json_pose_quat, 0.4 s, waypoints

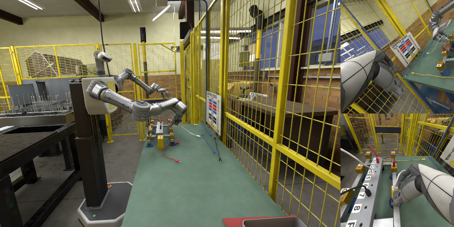R 591 -66 953, -50 13 -86, 36 93 -6, 2, tips 17 37 122, 21 61 124, 7 49 67, -11 46 60. L 575 477 1111, 37 -31 -88, -68 56 -48, 13, tips 16 -30 122, 18 -71 123, 7 -47 81, -10 -44 71. Base. Camera 550 -1419 1369, 3 97 -22, 100 -4 -4
{"right": {"position": [0.591, -0.066, 0.953], "rotation": [0.267, -0.184, -0.946, -0.018], "gripper": 0.002, "thumb": [0.017, 0.037, 0.122], "index": [0.021, 0.061, 0.124], "middle": [0.007, 0.049, 0.067], "ring": [-0.011, 0.046, 0.060]}, "left": {"position": [0.575, 0.477, 1.111], "rotation": [0.103, -0.412, 0.877, -0.226], "gripper": 0.013, "thumb": [0.016, -0.030, 0.122], "index": [0.018, -0.071, 0.123], "middle": [0.007, -0.047, 0.081], "ring": [-0.010, -0.044, 0.071]}, "base": [0.000, 0.000, 0.000]}

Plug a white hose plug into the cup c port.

{"right": {"position": [0.591, -0.067, 0.958], "gripper": 0.000, "thumb": [0.017, 0.042, 0.120], "index": [0.020, 0.055, 0.121]}, "left": {"position": [0.574, 0.476, 1.111], "rotation": [0.104, -0.412, 0.877, -0.226], "thumb": [0.017, -0.030, 0.122]}}
